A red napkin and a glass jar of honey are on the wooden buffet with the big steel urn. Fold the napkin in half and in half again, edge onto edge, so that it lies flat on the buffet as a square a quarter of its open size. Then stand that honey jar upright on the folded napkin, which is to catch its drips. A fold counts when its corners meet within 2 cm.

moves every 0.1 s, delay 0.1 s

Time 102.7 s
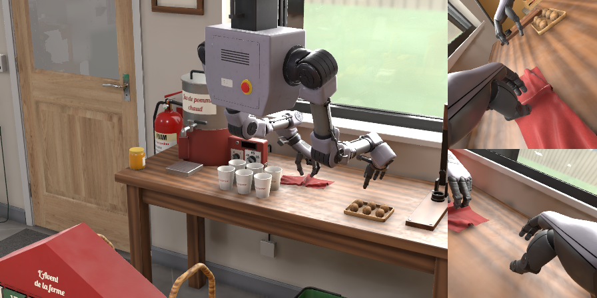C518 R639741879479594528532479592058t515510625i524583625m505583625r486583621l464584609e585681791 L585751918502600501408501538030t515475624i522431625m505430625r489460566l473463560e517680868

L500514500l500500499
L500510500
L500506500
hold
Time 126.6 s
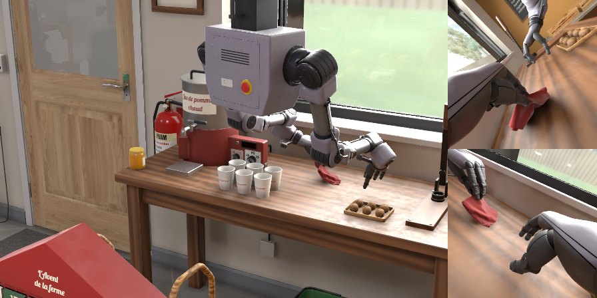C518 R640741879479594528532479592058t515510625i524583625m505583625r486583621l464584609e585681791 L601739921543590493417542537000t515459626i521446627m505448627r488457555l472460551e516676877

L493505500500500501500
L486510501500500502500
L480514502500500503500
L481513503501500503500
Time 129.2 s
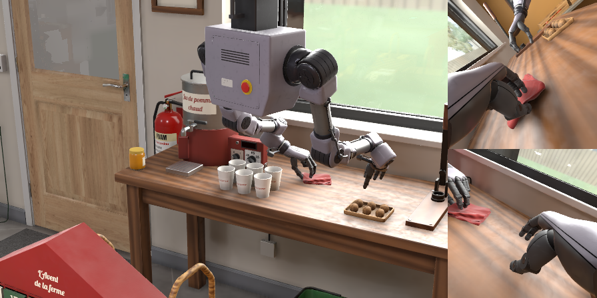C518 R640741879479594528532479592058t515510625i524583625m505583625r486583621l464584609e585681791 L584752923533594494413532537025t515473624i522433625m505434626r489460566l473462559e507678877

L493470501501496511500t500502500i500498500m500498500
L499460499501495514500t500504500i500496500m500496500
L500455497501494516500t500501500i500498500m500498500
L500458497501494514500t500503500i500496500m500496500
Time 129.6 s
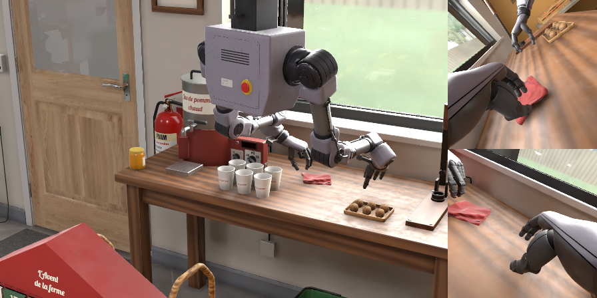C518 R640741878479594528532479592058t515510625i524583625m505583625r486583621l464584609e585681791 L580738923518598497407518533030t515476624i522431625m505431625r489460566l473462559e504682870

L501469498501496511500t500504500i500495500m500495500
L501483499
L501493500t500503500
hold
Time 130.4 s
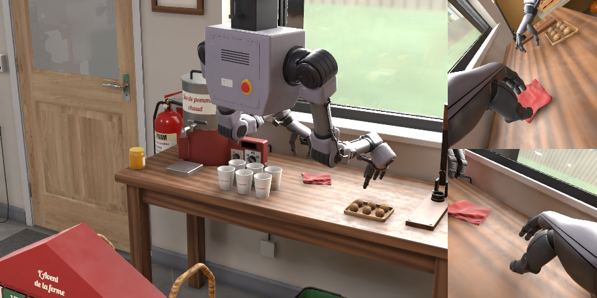C518 R639741879479594528532479592058t515510625i524583625m505583625r486583621l464584609e585681792 L579727922505600499404505528040t515480624i523425625m505426625r489460566l473462559e506682869

B499504542
B499506556
B499508565
B499508570
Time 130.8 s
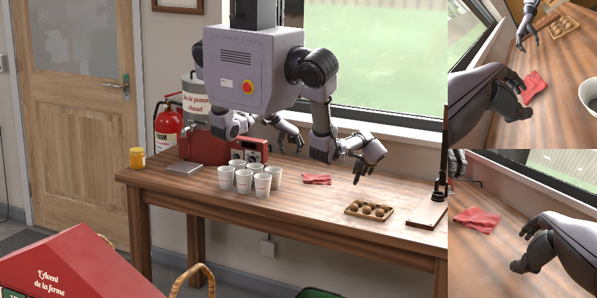C518 R622742897475594525518479596058t515510625i524583625m505583625r486583621l464584609e582681802 L557727931505600500401505513040t515480624i523425625m505426625r489460566l473462559e492682867

B499508569
B499507561
B499506550
B499504534
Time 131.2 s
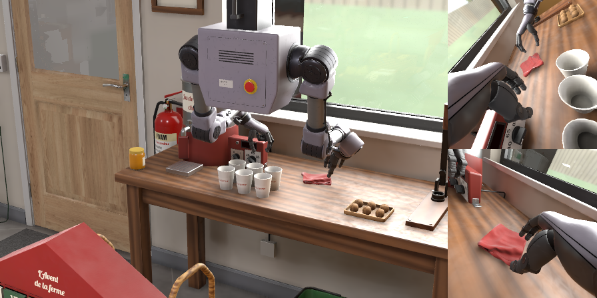C518 R599742915471594520500479598058t515510625i524583625m505583625r486583621l464584609e576681815 L528727937505600501400505495040t515480624i523425625m505426625r489460566l473462559e477682862

B500502517
hold
hold
hold
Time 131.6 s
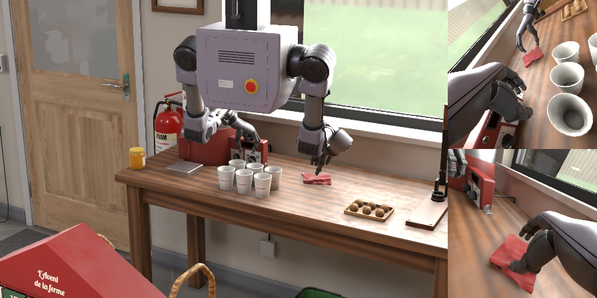C518 R595741918470594519497479598058t515510625i524583625m505583625r486583621l464584609e575681817 L524727937505600501400505492040t515480624i523425625m505426625r489460566l473462559e474682861

hold
hold
hold
R503502501499501499500i500499500r500499500l500498500
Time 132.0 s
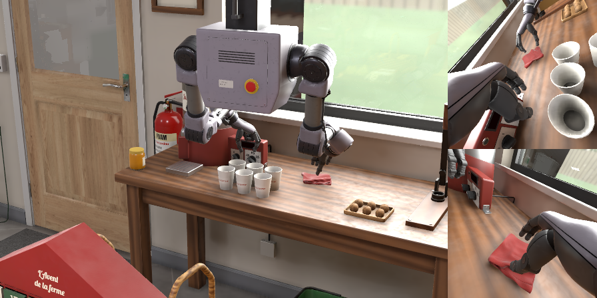C518 R595741918470594519497479598058t515510625i524583625m505583625r486583621l464584609e575681817 L524727937505600501400505492040t515480624i523425625m505426625r489460566l473462559e474682861

R507503502497502498500t500503499i500495500m500496500r500495500l501495500
R509504502496503498500t500507499i499492500m500492500r501492500l502492500
R509504502496504498500t500510500i499490500m500490500r501490500l502490500
R508504502497504498500t500511500i499489500m500489500r501489500l501495500
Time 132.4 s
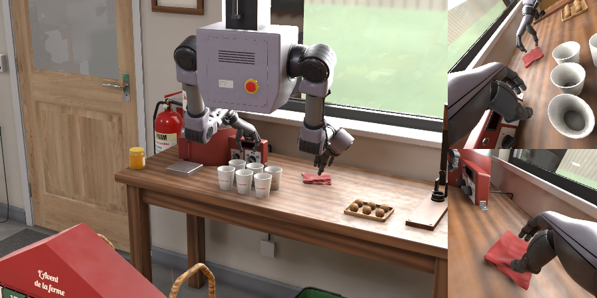C518 R599743918474595515501485599041t515518624i523574625m505575625r487574622l466574609e576680819 L524727937505600501400505492040t515480624i523425625m505426625r489460566l473462559e474682861

R508505503497503498500t500509500i500495500m500496500r500495500l501495500
R508505503496503498500t500503500i500496500m500496500r500496500l501496500
R509504502496503498500t500503500m500497500
R508504502496503498500i500498500m500499500
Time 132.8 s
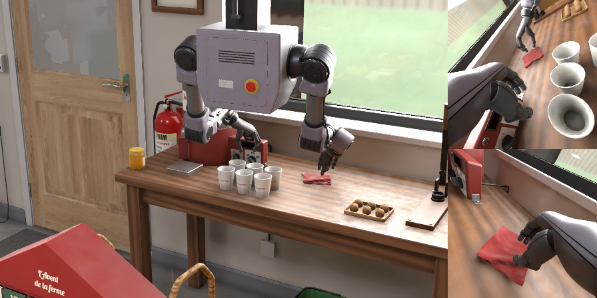C518 R602745919476596512505489599030t515524624i522569625m505570625r487569622l467570609e577678822 L524727937505600501400505492040t515480624i523425625m505426625r489460566l473462559e474682861

R508505502496503498500t501511498i499493499m500497500
R508504503497503498500t500501500i500499500m500499500
R507504502497503498500t501505499i500497499m500498500
R505503501t500496501i500503500m500500501
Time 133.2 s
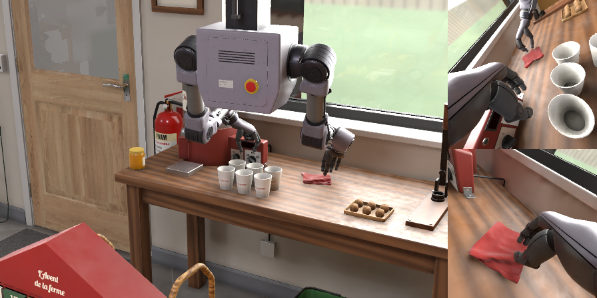C518 R605747920479597508509494599022t515529624i522565625m505568625r487568622l467569609e579676824 L524727937505600501400505492040t515480624i523425625m505426625r489460566l473462559e474682861

R502501500499501499500t500497501
Ri500503501m500501500
hold
hold
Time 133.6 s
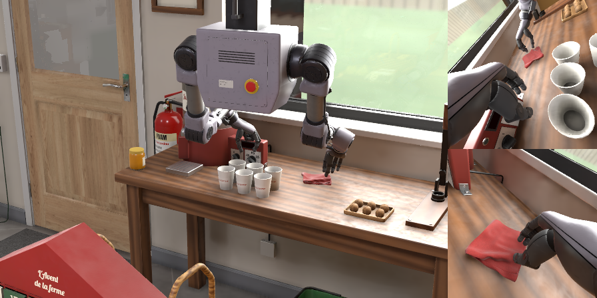C518 R606747920480598507510495599027t515526625i522568626m505568625r487568622l467569609e579676825 L523727937505600501400505492040t515480624i523425625m505426625r489460566l473462559e474682861

hold
R499507499
R498513498
R498513498
R499509499t500502500i500498500m500498500r500499500l500498500
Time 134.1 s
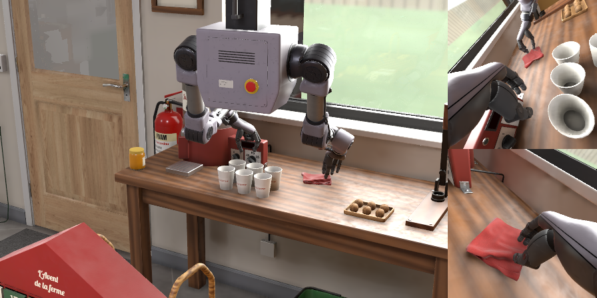C518 R605751919480598507510495599027t515526625i522568626m505568625r487568622l467569609e579675826 L523727937505600501400505492040t515480624i523425625m505426625r489460566l473462559e474682861

R500505498t500503500m500499500r500497500l501497500
R500502497t501510498i500495499m500498500r501494500l501494500
R500501497t500503500i500497500m500498500r500498500l500498500
R500500497t500503500i500495500m500495500r500496500l501496500
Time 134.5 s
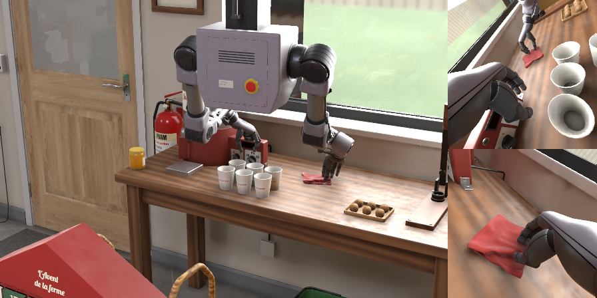C518 R605752918480598507510495599019t516532624i522564625m505567625r488564622l468565609e579676825 L524727937505600501400505492040t515480624i523425625m505426625r489460566l473462559e474682861

R500500497t499501501i500496500m500495500r500496500l501496500
R500500496t500503500i500495500m500495500r500495500l501495500
R500500497t500504500i500496500m500495500r500495500l501496500
R499500497t500505500i500495500m500495500r500495500l501496500
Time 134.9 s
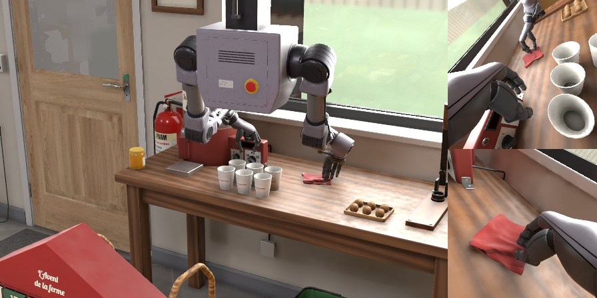C518 R605752917480598507510495599011t515534624i522559625m505561625r488560622l469560609e579677823 L524727937505600501400505492040t515480624i523425625m505426625r489460566l473462559e474682861

R499500497i499495500m500495500r500495500l501495500
R499500497t500505500i499495500m500495500r500495500l501495500
R500500498t500505500i499495500m500495500r500495500l501495500
Rt500505500i499494500m500495500r500495500l501495500
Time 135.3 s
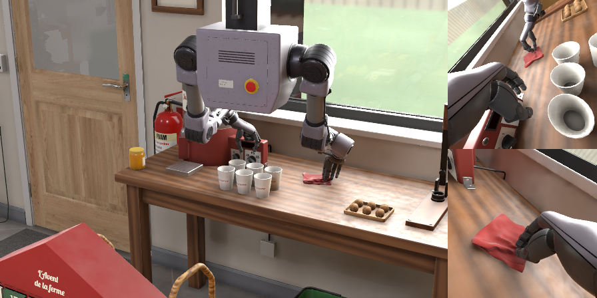C518 R605752916480598507510495599000t515539625i521554626m505555626r489554622l470555609e578678822 L523727937505600501400505492040t515480624i523425625m505426625r489460566l473462559e474682861

Rt500506500i499494499m500494500r500495500l501495500
Rt500507499i499494498m500494499r500495500l501496500
Rt501511497i499492498m500497499
Rt503526490i499484494m500493496
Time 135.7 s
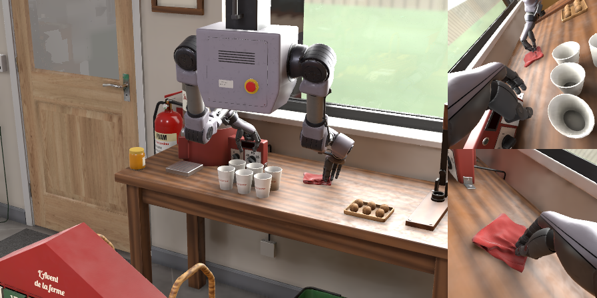C518 R605752916480598507510495599000t514539626i521552626m505551626r489548622l471549610e578678822 L524727937505600501400505492040t515480624i523425625m505426625r489460566l473462559e474682861

Rt505538481i498477490m500489494
Rt506542477i498475488m500488493
hold
Rt507542477
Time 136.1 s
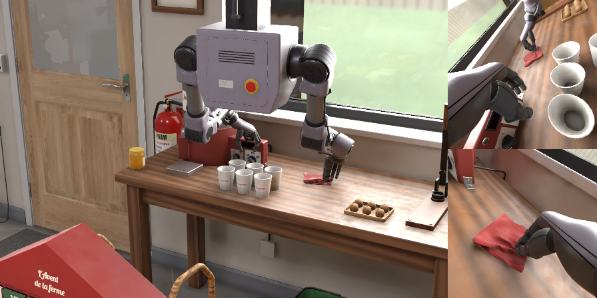C518 R605752916480598507510495599000t513542625i520546624m505551626r489547622l472549609e578678822 L524727937505600501400505492040t515480624i523425625m505426625r489460566l473462559e474682861

Rt508539478i499484491m500486493
hold
Rt508537479i499485491m500486493r500501500
Rt506526487i499493496m500492495r500504500l499504500
Rt504504497i501508502m500502498r499511501l498510500
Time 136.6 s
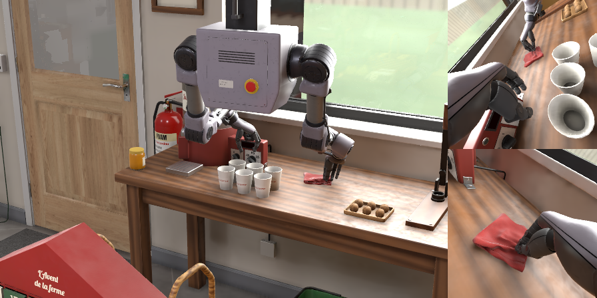C518 R605752916480598507510495599000t512544624i520544623m505554626r489548622l471549609e578678822 L524727937505600501400505492040t515480624i523425625m505426625r489460566l473462559e474682861

Rt503489500i501516502m500507499r499513500l497512500
Rt504487500i501514502m500507499l498508500
Rt505486501i501512502m500506500r499506499l499506500
Rt501494500i500505500m500503500
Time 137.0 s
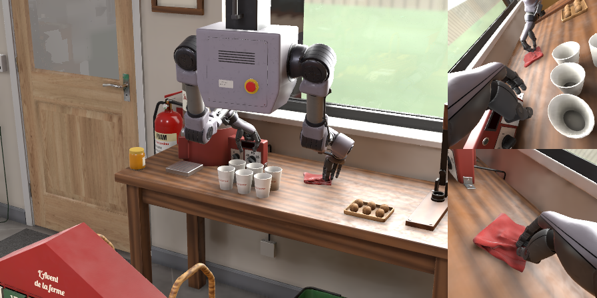C518 R605752916480598507510495599009t515535624i521558625m505560625r488560622l469560609e578678822 L524727937505600501400505492040t515480624i523425625m505426625r489460566l473462559e474682861

Rt500499501m500500501
R500499499t499499500i500503499m500501500r500502500l499502500
R500496498i500504500m500502500r500503500l499503500
R500490496l500502500
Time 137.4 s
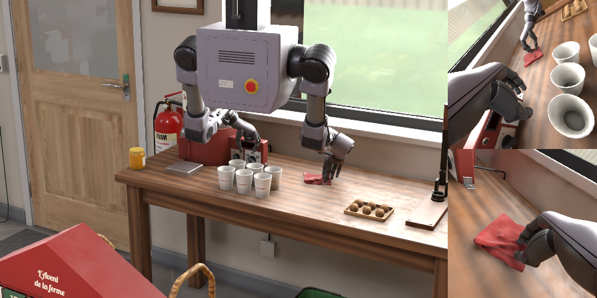C518 R605752916480598507510495599016t515531624i522562625m505562625r488563621l468563609e578678821 L524727937505600501400505492040t515480624i523425625m505426625r489460566l473462559e474682861

R500480496t500496500i500505501m500504500r500505500l499504500
R500472498t500497500i500502500m500502500r500502500l500502500
R505464502t500495500i500505500m500505500r500505500l499505500
R509464504t500496500i500504500m500504500r500504500l499504500
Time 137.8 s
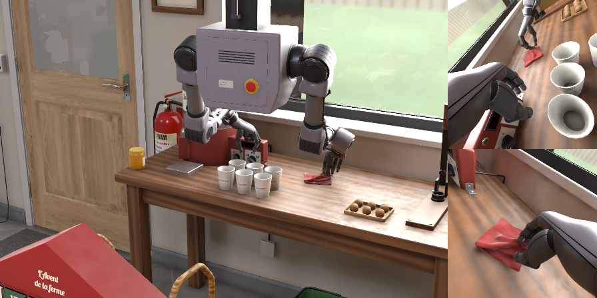C518 R605743914480598507510494599024t515527624i522566625m505566625r487567621l468567609e575680818 L523727937505600501400505492040t515480624i523425625m505426625r489460566l473462559e474682861

R508477503
R503491502t500498500
Rm500501500
hold
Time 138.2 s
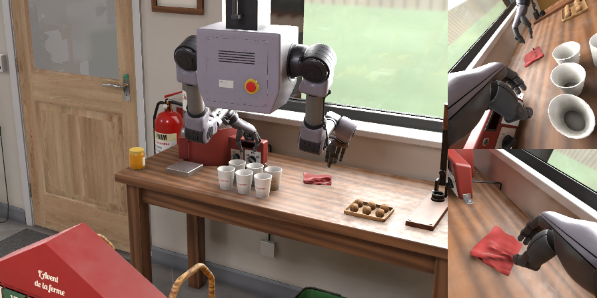C518 R607735916480598507510495599031t515524624i523570625m505570625r487571621l467571609e576680819 L523727937505600501400505492040t515480624i523425625m505426625r489460566l473462559e474682861

R497504500499500500500
R487518499495500499500
R479530499491500499500
R482531501490500499500
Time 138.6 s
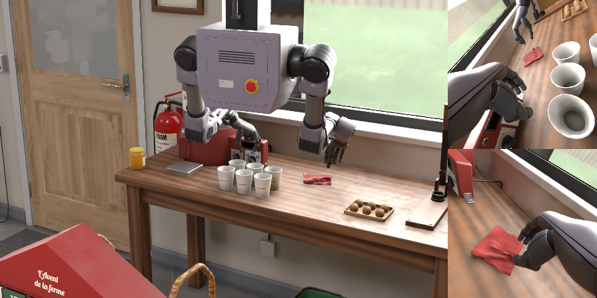C518 R604740915481598503510499600032t515524624i523570625m505571625r487571621l467571609e574678821 L524727937505600501400505492040t515480624i523425625m505426625r489460566l473462559e474682861

R494523504492500498500
R501517502
R501513500
R500508495
